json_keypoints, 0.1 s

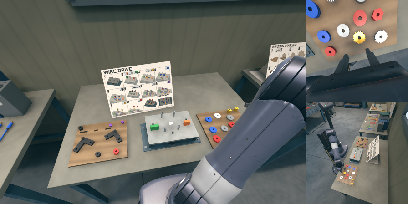R 290 -365 69, 0 0 -100, -2 -100 0, 54. Base. Head -10 46. Camera 20 139 677, 69 -12 -72, -17 -99 0
{"arm": {"points": [290.0, -365.5, 189.2, 290.6, -328.2, 69.3, 289.3, -402.2, 69.2]}, "base": [0.0, 0.0, 0.000], "head": [-0.170, 0.802]}

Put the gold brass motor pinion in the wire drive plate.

{"arm": {"points": [293.1, -367.2, 187.9, 293.5, -329.9, 68.0, 292.5, -403.9, 67.8]}, "base": [0.0, -0.1, -0.001]}
